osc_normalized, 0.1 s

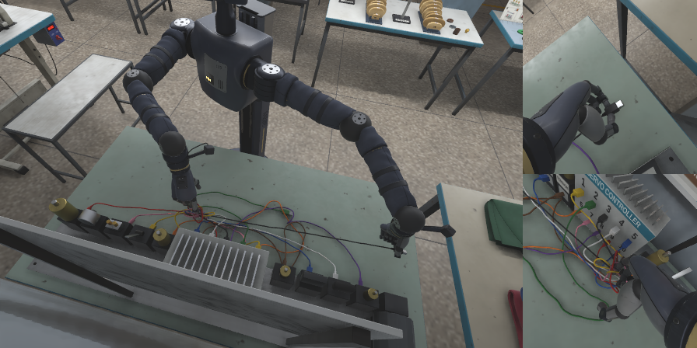R 482 273 104, -24 -2 -97, 68 71 -18, 43, tips 16 7 118, 14 87 120, 6 43 74, -10 41 66, -22 40 59. L 171 880 58, 36 37 -86, 85 25 47, 5, tips 18 -33 106, 18 -60 108, 7 -45 63, -10 -43 55, -22 -42 50. Base. Camera 684 677 862, -46 -34 -82, -65 76 5

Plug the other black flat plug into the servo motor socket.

[-0.006, 0.009, 0.001, 0.002, 0.007, 0.006, 0.12, 0.000, 0.000, 0.000, 0.000, -0.006, -0.001, 0.000, 0.000, 0.000, 0.000, 0.000, 0.000, 0.000, 0.000, 0.000, 0.000, 0.000, 0.000, 0.000, 0.000, 0.000, 1.00, 0.000, 0.000, 0.000, 0.000, 0.000, 0.000, 0.000, 0.000, 0.000, 0.000, 0.000, 0.000, 0.000, 0.000, 0.000, 0.000, 0.000, 0.000]
